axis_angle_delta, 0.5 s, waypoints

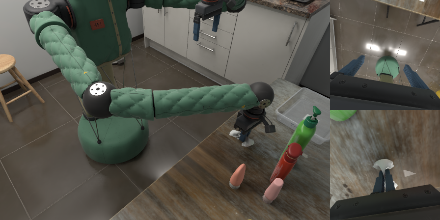R 945 62 773, 0 0 -100, -11 -99 0, 5. L 610 196 1033, 0 0 -100, 0 -100 0, 110. Camera 1149 -548 1461, -52 50 -69, 69 72 0

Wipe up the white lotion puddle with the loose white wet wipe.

right position: -0.3 -1.0 -0.2; rotation: 0.94 0.33 -0.01 0.2; gripper: 0.3
left position: 0.0 0.0 0.0; rotation: 0.87 -0.49 -0.04 0.1
